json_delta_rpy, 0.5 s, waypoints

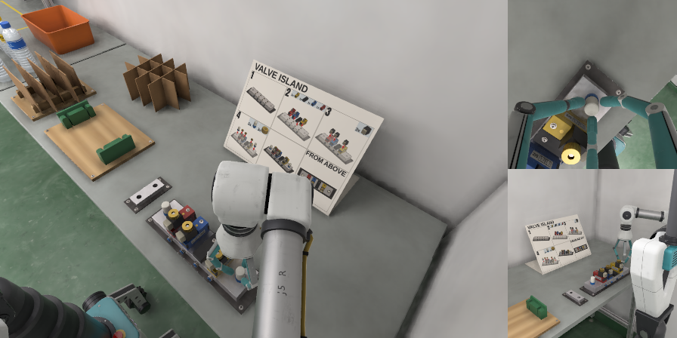R 391 -359 76, -2 0 -100, -99 -17 2, 25, tips 0 -19 200, 17 10 200, -16 9 199. Base. Camera 215 -532 696, 51 42 -75, 65 -76 2

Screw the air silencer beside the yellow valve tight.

{"arm": {"position": {"x": -0.1, "y": 0.3, "z": -0.1}, "rotation": {"roll": -0.4, "pitch": -0.2, "yaw": 15.0}, "grip": 0.17, "thumb": {"thumb_x": 0.0, "thumb_y": -1.7, "thumb_z": 0.0}, "index": {"index_x": 0.3, "index_y": 0.1, "index_z": 0.0}, "middle": {"middle_x": -1.5, "middle_y": 0.8, "middle_z": 0.0}}, "base": {"forward": -0.3, "left": 0.0, "turn_left": 0.0}}
